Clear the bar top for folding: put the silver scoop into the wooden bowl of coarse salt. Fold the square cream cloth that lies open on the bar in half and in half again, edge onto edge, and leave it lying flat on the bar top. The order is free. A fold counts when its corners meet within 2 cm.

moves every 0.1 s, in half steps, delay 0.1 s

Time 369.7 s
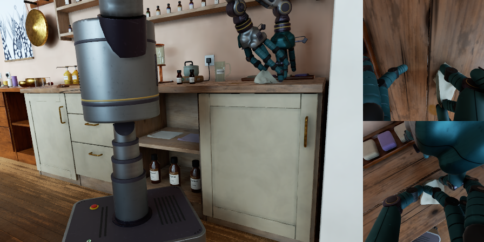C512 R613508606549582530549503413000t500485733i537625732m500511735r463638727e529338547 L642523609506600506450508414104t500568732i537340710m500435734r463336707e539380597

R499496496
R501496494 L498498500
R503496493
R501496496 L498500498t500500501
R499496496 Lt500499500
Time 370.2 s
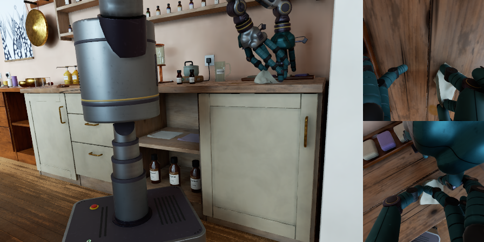C512 R614508605549582530549503413000t500485733i537625732m500511735r463638727e530338546 L642523610506600506450508414104t500568732i537340710m500435734r463336707e539381597

Lt500499500
L498496500
hold
R500498500
hold
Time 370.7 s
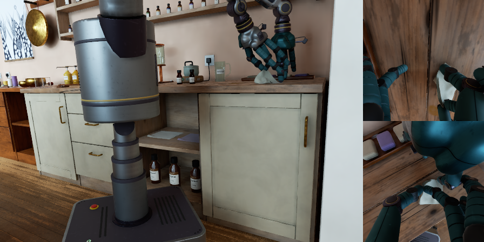C512 R614508605549582530549503413000t500485733i537625732m500511735r463638727e530338546 L642524610506600506450508414104t500567732i537340710m500435734r463336707e539381597

hold
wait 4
R496496501 L498496500
hold
hold
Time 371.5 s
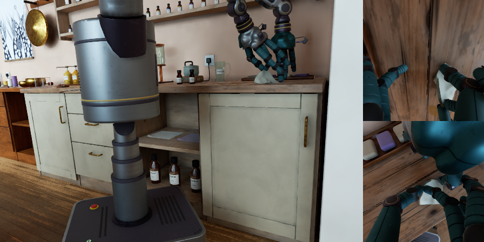C512 R614508605549582530549503413000t500485733i537625732m500511735r463638727e530338546 L642524610506600506450509414104t500567732i537340710m500435734r463336707e539381597

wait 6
L496498501
L498500500
L498500500
L498502498
